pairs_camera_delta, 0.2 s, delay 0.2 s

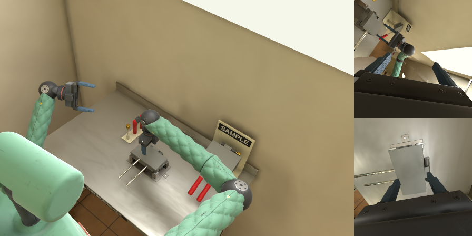R -136 144 1541, -8 67 74, 55 -59 59, 70. L -397 -91 1461, 98 18 -4, 15 -91 -39, 110. Camera 1348, 10 -69 -72

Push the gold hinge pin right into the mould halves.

R: position x=-33 y=-49 z=-14 rotation rx=+11.3 ry=-4.9 rz=-22.3 grip=-28 | L: position x=+0 y=+0 z=+0
